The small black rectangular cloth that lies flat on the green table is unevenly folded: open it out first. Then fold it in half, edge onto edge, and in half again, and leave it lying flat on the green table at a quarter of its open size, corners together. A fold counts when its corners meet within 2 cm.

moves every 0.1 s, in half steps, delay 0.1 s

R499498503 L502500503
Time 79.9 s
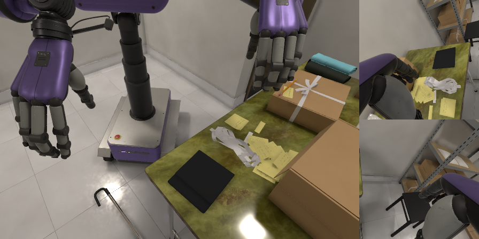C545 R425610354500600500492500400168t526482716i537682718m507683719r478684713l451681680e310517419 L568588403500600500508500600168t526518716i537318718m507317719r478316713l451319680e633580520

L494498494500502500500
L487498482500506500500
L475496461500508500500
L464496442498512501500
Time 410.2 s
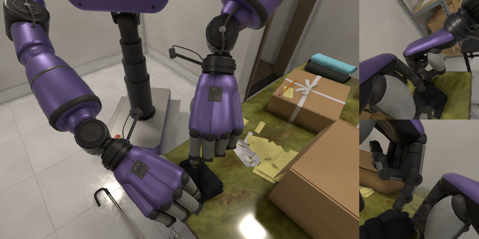C545 R516643312561579495557452433000t537577640i532573713m510576630r482570616l462568605e379558423 L519626342500600496513504599028t536455718i537377722m511424630r483430615l462432604e596476443

Ri500499500
L501502502i499503499
Ri500498499 L500508504494500501500
Ri500498499 L498516508489500502500i500502499
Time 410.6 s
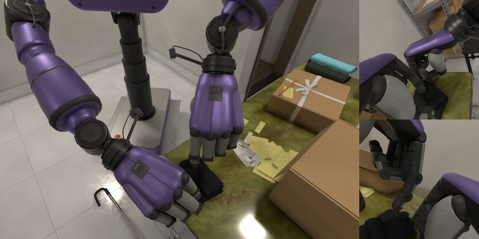C545 R515643312561579495557452433000t537577640i532573713m510576630r482570616l462568605e379558423 L519626342500600495513505599026t536455718i537380721m511424630r483430615l462432604e598477444

L499528514482500501500
Ri500497499 L499536514479500503500i500501499
L498540513484502505500
L501538506491502505500
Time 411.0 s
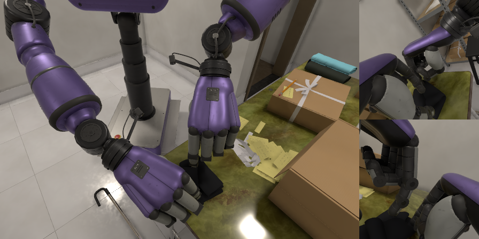C545 R515642312560579495557452433000t537577640i532573713m510576630r482570616l462568605e379558423 L518631343500599483513517598025t536455718i537383720m511424630r483430615l462432604e606491445

L501530502e488530475
R493506511 L501518502498500501500e476508470
L501506502e478504474
Ri500499499 Le480502477
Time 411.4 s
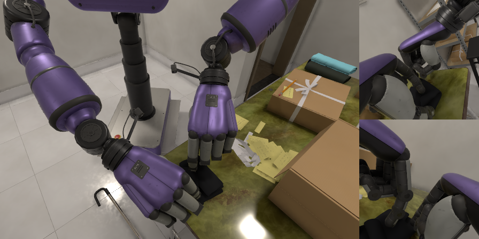C545 R515642312561579495557452433000t537577640i532572713m510576630r482570616l462568605e379558423 L518637343498598479513521597025t536455718i537383719m511424630r483430615l462432604e608498444

hold
Ri500499500
Lt500493500i500505500
Ri500498499 Lt500486499i501511497
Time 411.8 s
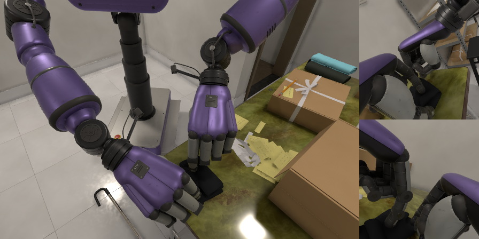C545 R515643312561579495557452433000t537577640i532573713m510576630r482570616l462568605e379558423 L518638343498598479513521597025t536455718i537383719m511424630r483430615l462432604e608498444

Ri500499499 Lt500486499i502511497
Ri500500499 Lt501486499i501511497
Lt502486498i500511496
Lt502485497i499511496
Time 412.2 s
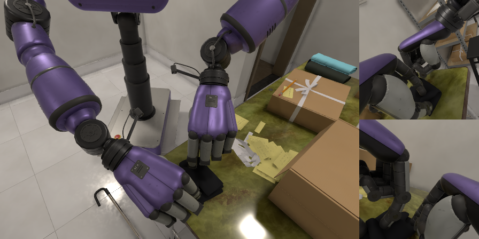C545 R515643312561579495557452433000t537577640i532573713m510576630r482570616l462568605e379558423 L518638343498598479513521597004t536439717i538395716m511424630r483430615l462432604e608498444

Lt502484497i499511496
Ri500498500 Li499511496
Ri500497499 Li499511496
Ri500496499 Li499511496
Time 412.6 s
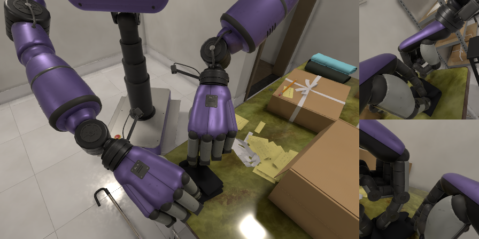C545 R515643312561579495557452433000t537577640i532573713m510576630r482570616l462568605e379558423 L518638343498598479513521597000t537429717i538400715m511424630r483430615l462432604e608498444

hold
Li499511496
hold
Ri500498499
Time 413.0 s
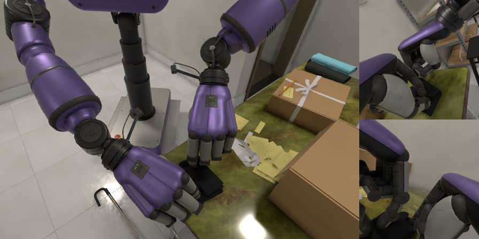C545 R515642312561579495557452433000t537577640i532572713m510576630r482570616l462568605e379558423 L518638343498598479513521597000t537429717i538400715m511424630r483430615l462432604e608498444

R493502511i500499499
R491498512i499500500
R495490515i499501500
R497482515
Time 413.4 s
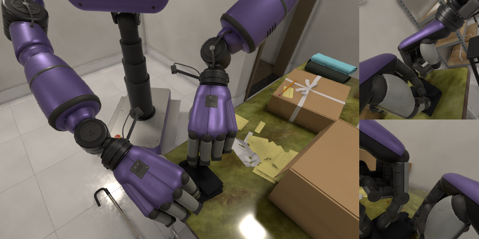C545 R515642312560580495557452433000t537577640i532572713m510576630r482570616l462568605e377557423 L518638343498598479513521597000t537429717i538400715m511424630r483430615l462432604e608498444

R500476516i499504502
R501476513i498509504
R502476508i498509504
R500478504
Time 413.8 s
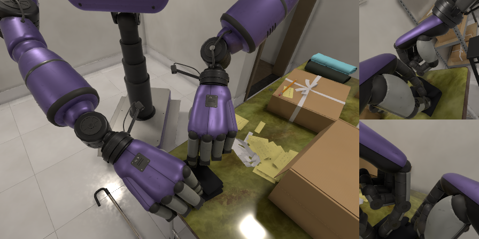C545 R516637314560580494557452433000t537577640i531579716m510576630r482570616l462568605e374553421 L518638343498598479513521597000t537429717i538400715m511424630r483430615l462432604e608498444

R500476500
R499476498 L499498503
R498480501
R497486502
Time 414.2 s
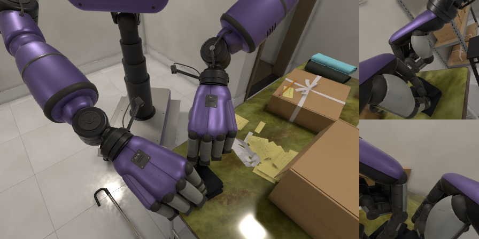C545 R517632312561579495557452434000t537577640i530583718m510576630r482570616l462568605e375549420 L518638343498598479513521597000t537429717i538400715m511424630r483430615l462432604e608498444

R495492503
R496496505500502500500
hold
hold
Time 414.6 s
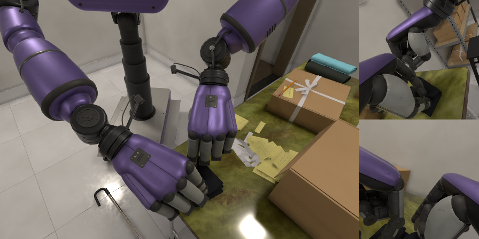C545 R517630312560580495557452433000t537577640i530584718m510576630r482570616l462568605e376547420 L518638343498598479513521597000t537429717i538400715m511424630r483430615l462432604e608498444

hold
hold
hold
R494500506
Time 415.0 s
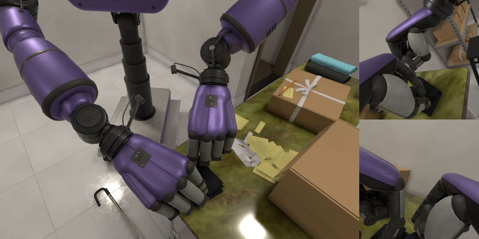C545 R517630312560580495557452433000t537577640i530584718m510576630r482570616l462568605e376547420 L518638343498598479513521597000t537429717i538400715m511424630r483430615l462432604e608498444

hold
hold
hold
R490502503 L501498506498496501500
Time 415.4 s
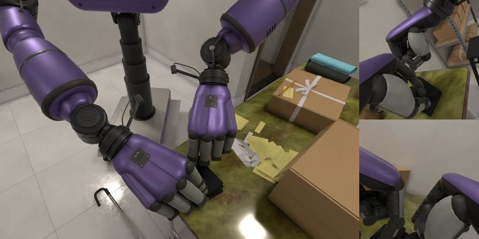C545 R517630311560580495557452433000t537577640i530584718m510576630r482570616l462568605e376547420 L518638343498598479513521597000t537429717i538400715m511424630r483430615l462432604e608498444

R486502499 L501496509497492502500
R481500495 L498494513496488500500e470498469
R479500492 L497494515495484499500e454486457
R476502491 L494496517493482500500e452492454
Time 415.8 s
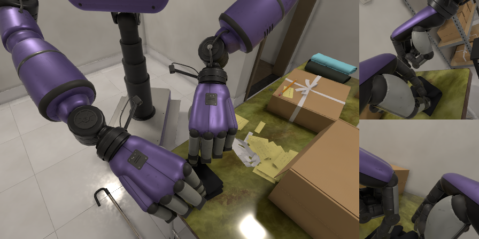C545 R516630310560580495557452433000t537577640i530584718m510576630r482570616l462568605e375548420 L518637344498597477507523597000t537429717i538400715m511424630r483430615l462432604e608498443

R474506492 L497498518495480499500e458506455
R475508494 L497500518494480497500e462512455
R475510496 L497502518495482496500
R477508500 L493502516496484498500
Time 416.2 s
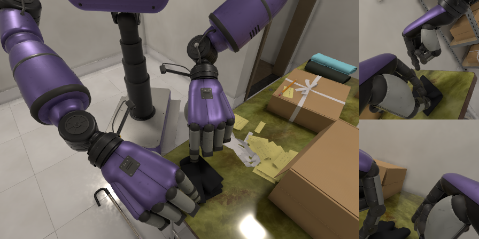C545 R511631306560580495557452433000t537577640i530584718m510576630r482570616l462568605e377550421 L518636347502596471492529595000t537429717i538400715m511424630r483430615l462432604e603499438

R483506503 L496500509498488497500
R490504506 L500500507
hold
hold
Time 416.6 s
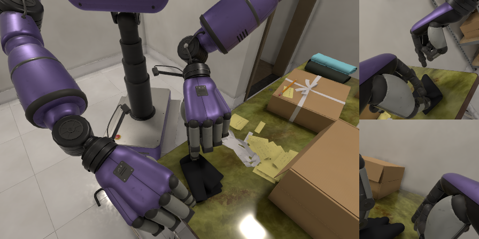C545 R509633304561579495557452433000t537577640i530584718m510576630r482570616l462568605e377551421 L517636349506595469484532593000t537429717i538400715m511424630r483430615l462432604e599501434

hold
R493498511500500500500
hold
R492504514 L499498503
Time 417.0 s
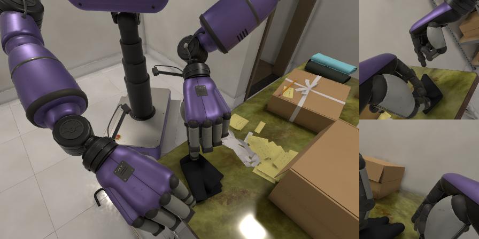C545 R509633304560580495557452433000t537577640i530584718m510576630r482570616l462568605e377551421 L517636349506595469485531594000t537429717i538400715m511424630r483430615l462432604e599500434

R491510519
R489516525
R488520528
R489524529
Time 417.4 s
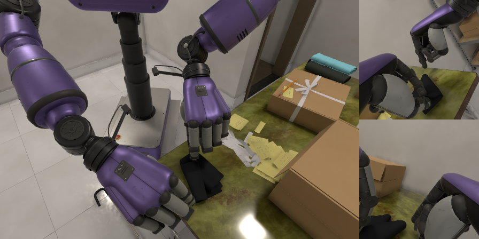C545 R508635306560580495557453433000t537577640i530584718m510576630r482570616l462568605e374551420 L517636349506595469485531594000t537429717i538400715m511424630r483430615l462432604e599500434

R491528528
R495528524
R501526518
R506520515
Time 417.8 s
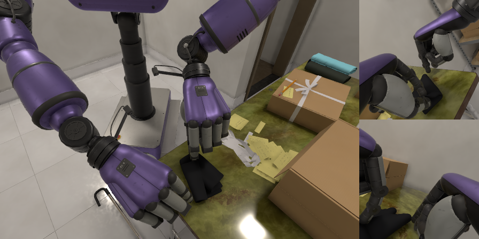C545 R508640310560580494557452433000t537577640i530584718m510576630r482570616l462568605e368554419 L517636349506595469485531594000t537429717i538400715m511424630r483430615l462432604e599500434

R510506513500500500500
R509494511
R510490513
R510492513
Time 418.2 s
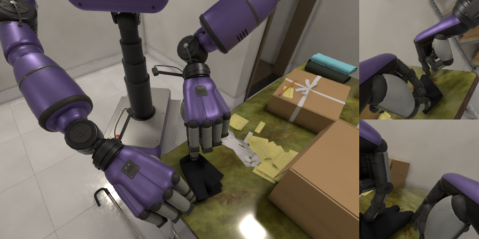C545 R510642312561579495557452433000t537577640i530584718m510576630r482570616l462568605e371556421 L517636349506595469485531594000t537429717i538400715m511424630r483430615l462432604e599500434

R512492512
R512492512
R510492513
R511492514
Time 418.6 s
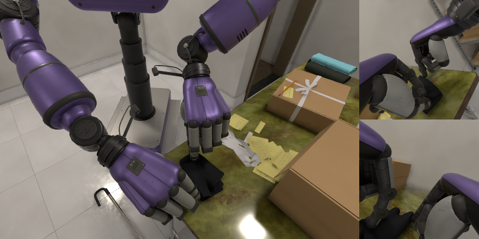C545 R514640313560580495557452433000t537577640i530584718m510576630r482570616l462568605e373555421 L517636349506595469485531594000t537429717i538400715m511424630r483430615l462432604e599500434

R511494514
R514496515
R512498516
R511498514
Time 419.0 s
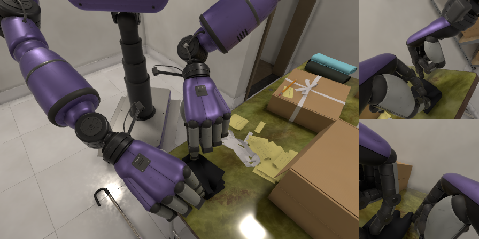C545 R517638314560580495557452433000t537577640i530584718m510576630r482570616l462568605e375554421 L517636349506595469485531594000t537429717i538400715m511424630r483430615l462432604e599500434

R507498512
R503500512
hold
hold
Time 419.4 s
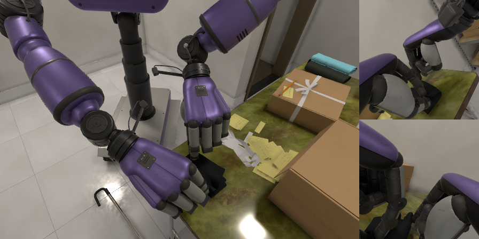C545 R520638316560580495557452433000t537577640i530584718m510576630r482570616l462568605e377553421 L517636349506595469485531594000t537429717i538400715m511424630r483430615l462432604e599500434

R494500506
hold
R491500505
R482498497 L500498500500502500500
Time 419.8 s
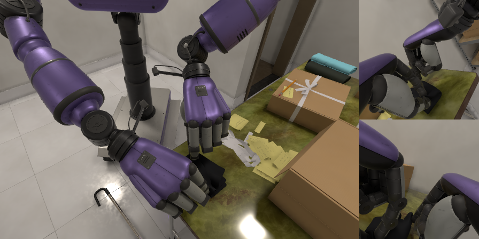C545 R520638316560580495557452433000t537577640i530584718m510576630r482570616l462568605e376553421 L517636349506595469485531594000t537429717i538400715m511424630r483430615l462432604e599500434

R468494489 L499496498501504502500
R455484482 L496492498503508501500
R448474479 L496490498504514500500
R448466479 L495486496505518501500
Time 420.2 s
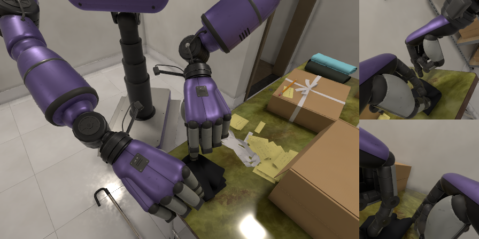C545 R514636312560580495557452433000t537577640i530584718m510576630r482570616l462568605e373552420 L516636348505595470488530595000t537429717i538400715m511424630r483430615l462432604e600499435

R448464482 L496486493505520501500
R449466488 L492486491508522502500
R445468489 L489484490508524502500
R439472492 L488482491509526499500
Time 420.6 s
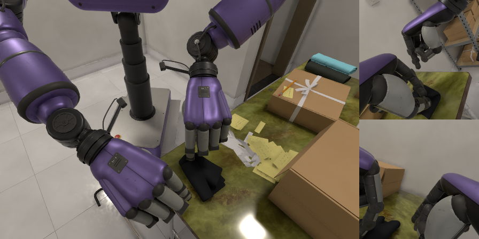C545 R504628307560579494557452433000t537577640i530584718m510576630r482570616l462568605e365545417 L515634347501597475503525597000t537429717i538400715m511424630r483430615l462432604e603495440

R439474494 L489484490509526499500
R438476497 L487484489509526499500
R438476497 L487486489509524499500t501490496
R438478497 L487486489509522499500e443454471
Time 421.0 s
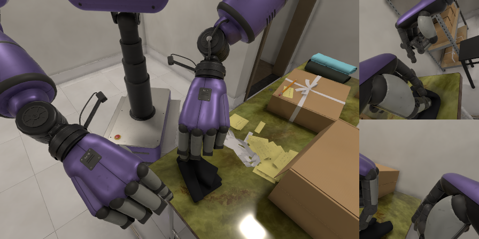C545 R492622304560579493557451433000t537577640i530584718m510576630r482570616l462568605e352538415 L511632345497599484523516596000t538429717i538400715m511424630r483430615l462432604e602487442

R440478496 L487488489510520497500e429454463
R440478496 L487490487509520495500e428462461
R445482497 L487492487509516495500i499511496e429472458
R460484498 L488494488507512496500e434480460
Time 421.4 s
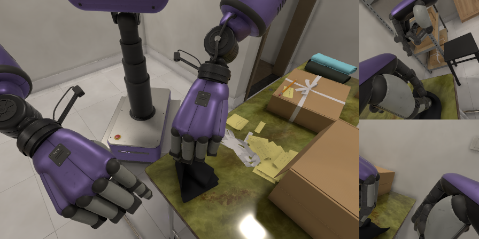C545 R479616303561579493556451433000t537577640i530584718m510576630r482570616l462568605e340533414 L508631342498600493540508591000t538430717i538401715m511424630r483430615l462432604e592475439

R477490500e529498502 L493492492503508498500
R490500503
hold
R500500504
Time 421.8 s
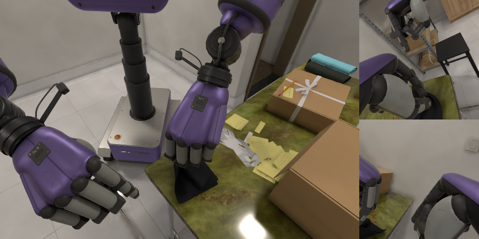C545 R473614302561579494557452433000t537577640i530584718m510576630r482570616l462568605e336529414 L507630341499600497546503589000t538431717i538401715m511424630r483430615l462432604e583470437

hold
hold
hold
R499502505 L500500504
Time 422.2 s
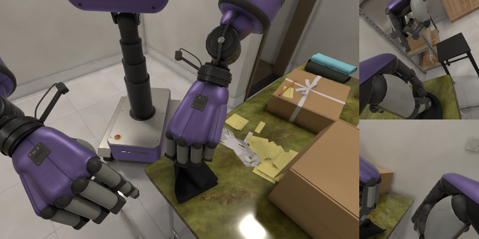C545 R473613302561579495557452433000t537577640i530584718m510576630r482570616l462568605e337528414 L507630341499600497546504589000t538431717i538401715m511424630r483430615l462432604e585471437

hold
R498502504
hold
hold
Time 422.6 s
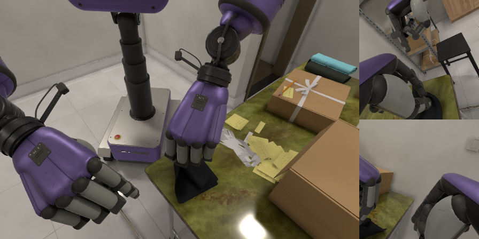C545 R473614302560580495557452433000t537577640i530584718m510576630r482570616l462568605e337528414 L507630341499600497546504589000t538431717i538401715m511424630r483430615l462432604e585471437

R507512508
R515524514
R526542520
R534550522
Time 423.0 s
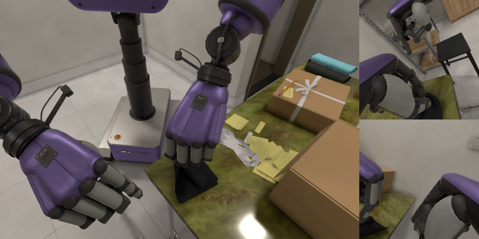C545 R475618304560580495558453433000t537577640i530584718m510576630r482570616l462568605e338530414 L507630341499600496546504589000t538431717i538401715m511424630r483430615l462432604e585471437

R536554525e542580505
R538552524
R536552525
R540550528
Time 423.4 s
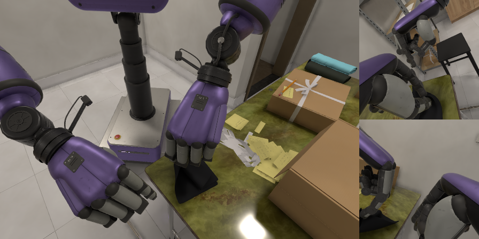C545 R483629308560580496558453433000t537577640i530584718m510576630r482570616l462568605e342541415 L507630341499600496546504589000t538431717i538401715m511424630r483430615l462432604e585471437

R540546528
R536542525
R526532520
R519520512
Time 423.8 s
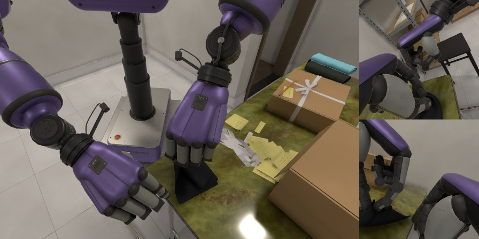C545 R492639313560580496558453433000t537577640i530584718m510576630r482570616l462568605e348550416 L507630341499600496546504589000t538431717i538401715m511424630r483430615l462432604e585471437

R514514508
R514514508
R516510507
R515506505
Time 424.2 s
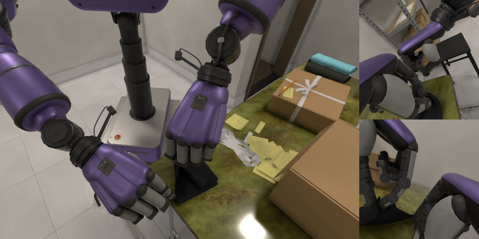C545 R495643314560580495558453433000t537577640i530584718m510576630r482570616l462568605e351554417 L507630341499600496546504589000t538431717i538401715m511424630r483430615l462432604e585471437

R508500505
hold
hold
hold
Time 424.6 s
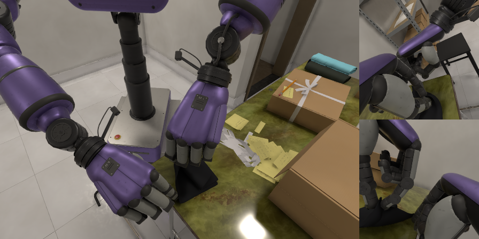C545 R497643314560580495557452433000t537577640i530584718m510576630r482570616l462568605e353555417 L507630341499600497546504589000t538431717i538401715m511424630r483430615l462432604e585471437

hold
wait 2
R500498504
hold
hold
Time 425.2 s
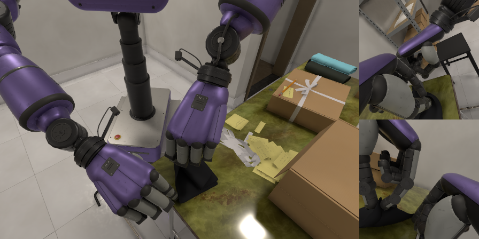C545 R497643314560579495557452433000t537577640i530584718m510576630r482570616l462568605e353555417 L507630341499600497546504589000t538431717i538401715m511424630r483430615l462432604e585471437

hold
R501500506
R506500506 L503498505498500501500e494522482
R511500507 L504500507497498502500e514534489
R514500508 L507502508494496501500
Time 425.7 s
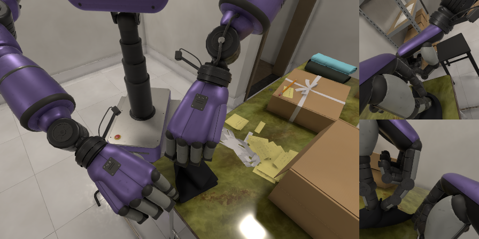C545 R498643314560579495557452433000t537577640i530584718m510576630r482570616l462568605e354555417 L507630341499600496546504589000t538431717i538401715m511424630r483430615l462432604e587472437

R515496510 L508502509493496504500
R512492509 L507502512491496505500
R512488512 L508504514490494506500
R512490512 L513504513490492506500
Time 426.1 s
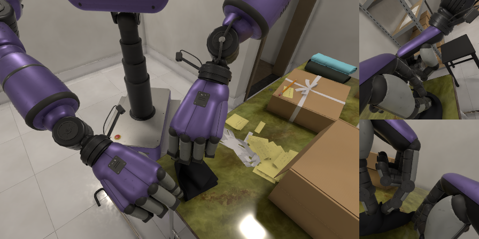C545 R501642315560580495557452433000t537577640i530584718m510576630r482570616l462568605e357555418 L508630342497599490542510590000t538430717i538401715m511424630r483430615l462432604e597481441

R511490510 L513504513490494506500
R509490511 L512504512490494506500
R510488513 L510506513490494506500
R510488513 L510506513490494506500
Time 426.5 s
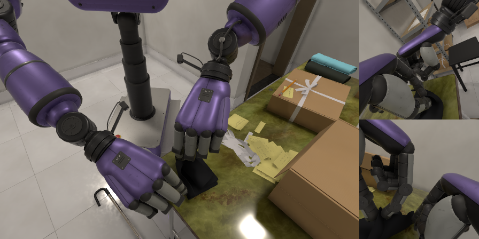C545 R504639316560580495557452433000t537577640i530584718m510576630r482570616l462568605e357553417 L510631344495598481536519591000t538430717i538401715m511424630r483430615l462432604e610494447

R509488511 L512506512491494505500
R510490513 L512506512491494505500e507534496
R510490513 L511506510491494505500e499524491
R512490512 L509506511493494504500e499522491
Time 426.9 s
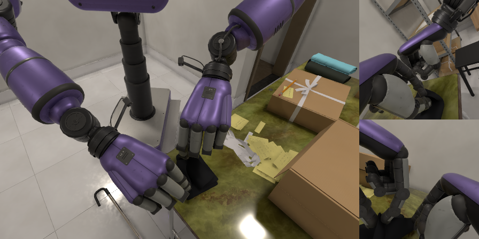C545 R507637318560580495557452433000t537577640i530584718m510576630r482570616l462568605e357552417 L512632345492596474531527591000t538430717i538401715m511424630r483430615l462432604e617504452

R512492512 L510506513492494502500e495520487
R513494513 L509506511492496502500e490516483
R511494514 L505504509495496503500e489508481
R511496514 L506504506497496502500e484502477
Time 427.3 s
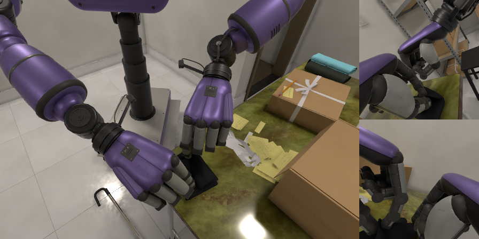C545 R510635319560580495557452433000t537577640i530584718m510576630r482570616l462568605e358550417 L514633346491594468526533590000t538430717i538401715m511424630r483430615l462432604e620508455

R510496513 L505502504e480496474
R508496509 Le480494474
hold
hold
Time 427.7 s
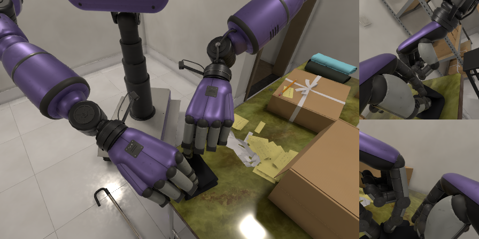C545 R512634321560580495557452433000t537577640i530584718m510576630r482570616l462568605e359550417 L514633347491594466525535590000t538430717i538401715m511424630r483430615l462432604e620509455

hold
hold
R496490505498500501500
R492480502
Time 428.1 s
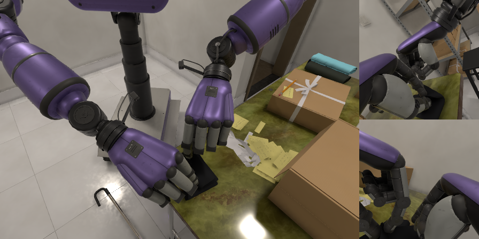C545 R512634321560580495557452433000t537577640i530584718m510576630r482570616l462568605e359550417 L514633347491594467525535590000t538430717i538401715m511424630r483430615l462432604e619508454

R484468496498498504500
R479462492497494506500
R475462485494490513500
R470470481490486518500
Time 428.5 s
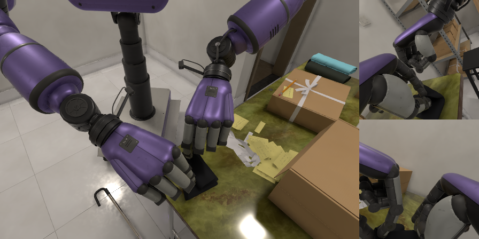C545 R508627319558581494560452436000t537577640i530584718m510576630r482570616l462568605e357543416 L514633347491594467525534591000t538430717i538401715m511424630r483430615l462432604e619508454

R467472475489486520500e558456508
R467476475491488519500e556476509
R473484481493492516500
R483488491494494510500
